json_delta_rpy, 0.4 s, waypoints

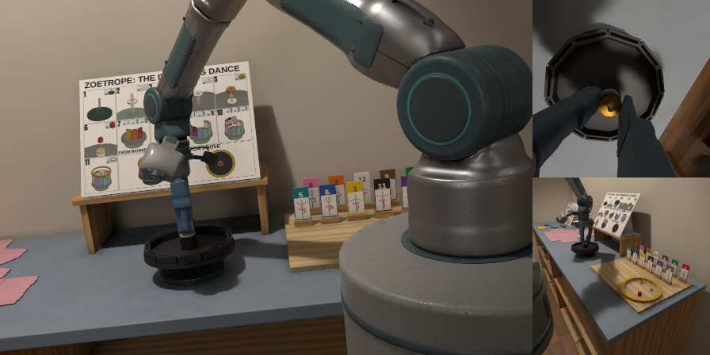R 471 441 847, -15 -3 -99, -98 -13 15, 29. Base. Camera -696 223 1213, 97 4 -23, 1 -99 -11

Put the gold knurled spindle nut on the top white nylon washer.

{"arm": {"position": {"x": 4.1, "y": 10.9, "z": -1.8}, "rotation": {"roll": 0.0, "pitch": -0.2, "yaw": -54.9}, "grip": 0.26}, "base": {"forward": 0.1, "left": 0.0, "turn_left": 0.0}}
